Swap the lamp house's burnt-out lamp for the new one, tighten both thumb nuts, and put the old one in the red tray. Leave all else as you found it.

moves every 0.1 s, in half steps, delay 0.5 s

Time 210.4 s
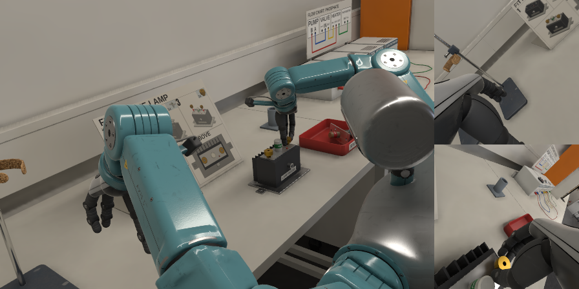C522 R539623550500600500527500596022t516527625i523563625m506563625e605574531 L457592395500600500577500436096t515512623i521394624m504394625e505577322

R502500502500390502500
R502500502498392502500t500504500i500497500m500497500e511528507
R500500502498394500500t501510498i500496499m500496499
R498500502500420502500t502525492i499488497m500489496
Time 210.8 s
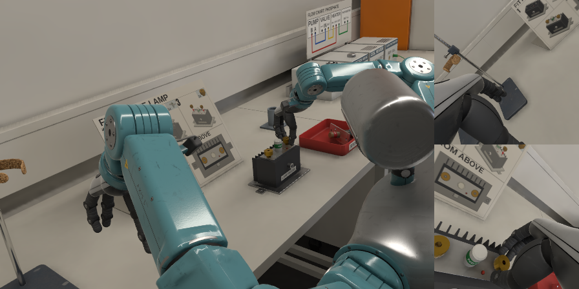C522 R539623549500600500447500585026t515525624i523566625m506566625e624585537 L457592395500600500577500436096t515512623i521394624m504394625e505578322

R500502500500498502500t504534485i498482494m499485493
R500500500500570500500t502525490i498487496m499490496
R500500500500600500500t502520493i498490497m500493497e518474488
R498500500500606500500t502516494i498492497m500495497
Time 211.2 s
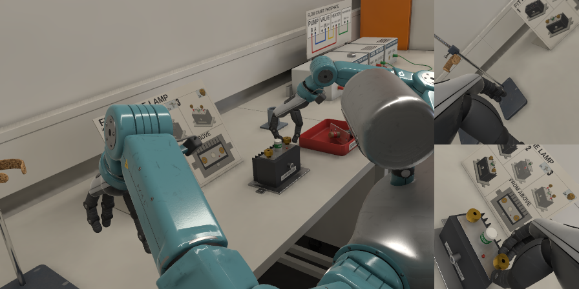C522 R539623550501600500402501520024t515527625i523566625m506566625e632594540 L457592395500600500577500436096t515512623i521394624m504394625e505577322

R498500502500610500500t502513496i499494498m500496499
R498500502500612500500t501510497i499495499m500498500e449450487
R498500502502612500500
R498502502502612500500t502510497i499496499m500498499e416448479
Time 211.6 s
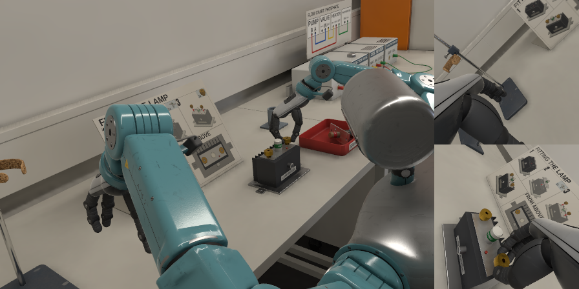C522 R539623550501600500401501512015t515533624i524564625m506562624e631595540 L457592395500600500577500436096t515512623i521394624m504394625e505577322

R498502504500612500500t502509497i499497499m500499499
R498502504500612500500i499498499e401466471
R498502504500612498500t503513496i499497499m500499499
R498500502500598498500t503511497e416476463
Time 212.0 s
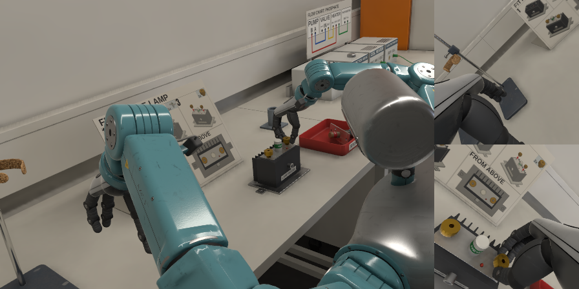C522 R539623549501600499439501579017t515531624i524564625m506562624e626586538 L457592394500600500577500436096t515512623i521394624m504394625e505577322

R500502502500522498500t502504499i500499500m500499500
R501502504500438500500t501499500i500501500m500500501e553496511
R501502504498396500500t501498500i500502500m500501500
R502502500498388500500t500499500i500503500m500502500
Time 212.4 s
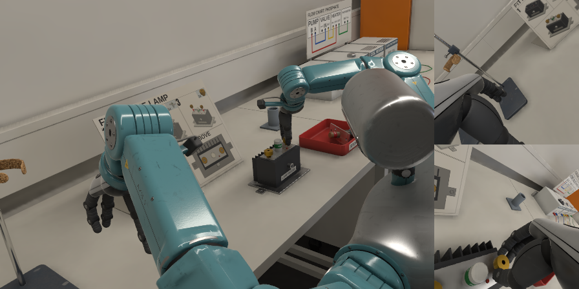C522 R539623549499600500516501599018t513529624i523563625m506562624e608577533 L457592394500600500577500436096t515512623i521394624m504394625e505577322

R502502498498388500500t499499500i500503500m500503500
R502500500500386500500t499501500i501500500m500501500
R502500500500386500500i500499500
R502502500498386500500t501501500i500500501
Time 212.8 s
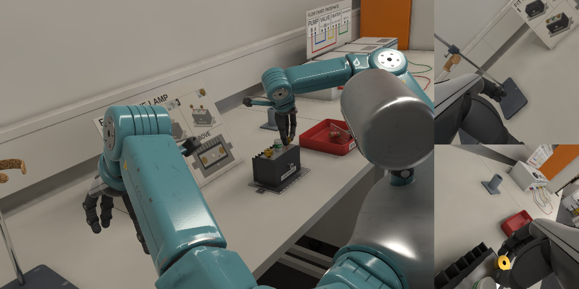C522 R539623550500600500534500594020t514528624i523563625m506563624e603574530 L457592394500600500577500436096t515512623i521394624m504394625e505577322

R502500502498388500500m500501500
R500500502498392502500t501502500i500499500m500500501
R500500500498392502500t501504499e497528510
R500500500500398502500t502519494i499490497m500492497
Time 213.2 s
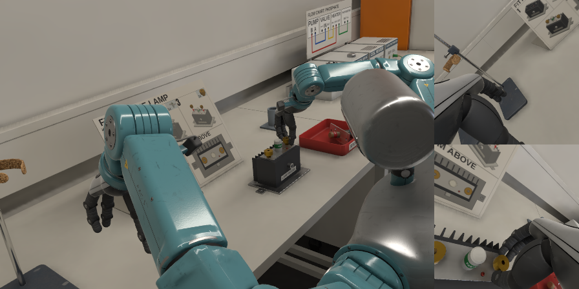C522 R539623550500600500455500589025t514526624i524566625m506565624e623583536 L457592395500600500577500436096t515512623i521394624m504394625e505578322

R500498500500464502500t504533486i498482494m499485493
R500500500500548502500t505536482i497479492m499483492e517490494
R500500500500594500500t504534484m499486494
R498500498500604500500t505533485
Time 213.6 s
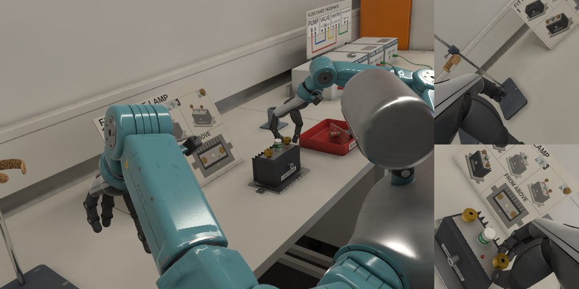C522 R539623550501600500404501528024t514527624i524566626m506565625e632593540 L457592395500600500577500436096t515512623i521394624m504394625e505578322

R498500500500608500500t505527488i497483494m500491496e479460489
R498500502500612502500t505522492i497487496m501494498
R498500502500612500500t504516495i497490497m501497499e438444484
R496500503500612500500t504511497i497493498m501499500
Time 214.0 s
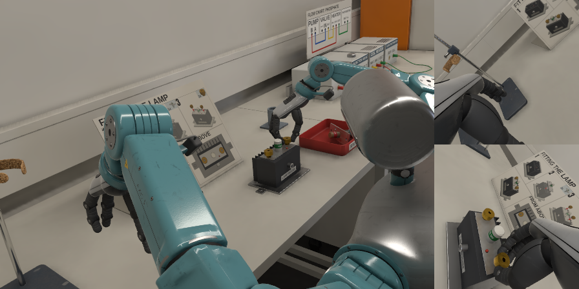C522 R539623550501600500400501504014t514533623i525564625m506561623e631595540 L457592395500600500577500436096t515512623i521394624m504394625e505577322

R496500503502612498500t504508498i498495499m500501501
R496500503502612498500t505506499i499497499m500503501e401460471
R496502503500612500500t505505499i500499500
R498502502500612500500m500501500e402476463
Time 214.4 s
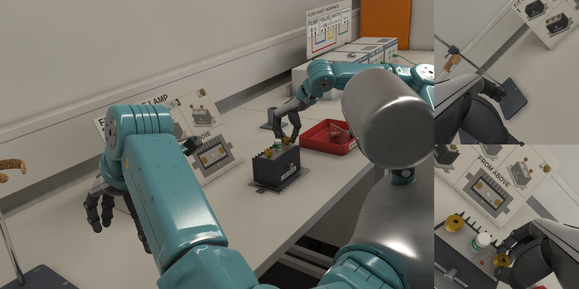C522 R540623549500600499433501574014t513533623i525564625m505560623e628587538 L457592394500600500577500436096t515512623i521394624m504394625e505577322

R498502502500556498500t502504499m500499500e449476471
R500500502500468498500t499501500i499500500
R502502502498408500500t499499500i500501500m500500499
R502502500498390500500t499499500i500503500m500501500
